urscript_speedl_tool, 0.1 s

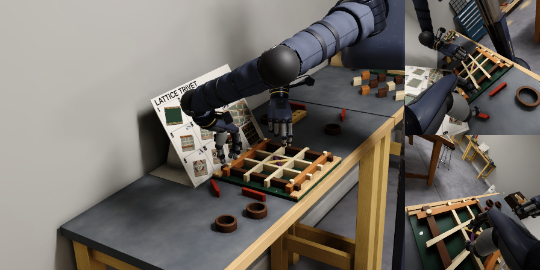R 222 780 1740, 1 100 -4, -6 -4 -100, 24, tips 15 27 124, 24 67 125, 6 66 126, -10 40 66, -21 40 59. L 31 730 1539, 1 100 0, -69 1 -72, 25, tips 14 -26 125, 24 -67 126, 6 -67 126, -10 -40 66, -21 -39 59. Base. Camera 866, -2 39 92, 100 6 0

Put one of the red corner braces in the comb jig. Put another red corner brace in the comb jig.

speedl(in_tool([0.076, -0.137, -0.009, -0.02, -0.04, 0.59]), a=5) # right
rq_move(190) # right
set_thumb([0.000, 0.000, 0.000]) # right
set_index([0.000, 0.000, 0.000]) # right
set_middle([0.000, 0.000, 0.000]) # right
set_ring([0.000, 0.000, 0.000]) # right
set_little([0.000, 0.000, 0.000]) # right
speedl(in_tool([-0.034, 0.000, 0.028, -0.01, -0.01, 0.31]), a=5) # left
rq_move(187) # left
set_thumb([0.000, 0.000, 0.000]) # left
set_index([0.000, 0.000, 0.000]) # left
set_middle([0.000, 0.000, 0.000]) # left
set_ring([0.000, 0.000, 0.000]) # left
set_little([0.000, 0.000, 0.000]) # left
set_base([0.000, 0.000, 0.00])
